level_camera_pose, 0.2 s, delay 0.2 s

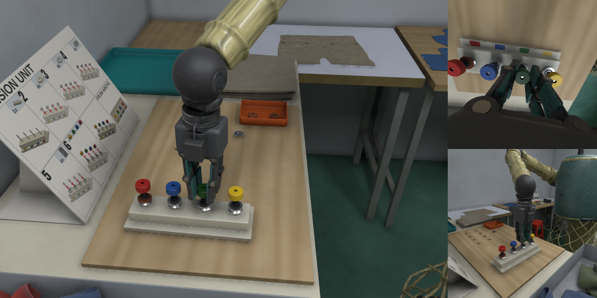R -38 521 608, 0 100 0, 96 0 -28, 24. Base. Camera 1426, 0 58 81, 100 0 0
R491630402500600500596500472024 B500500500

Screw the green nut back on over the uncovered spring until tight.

R490630402500600500539500408018
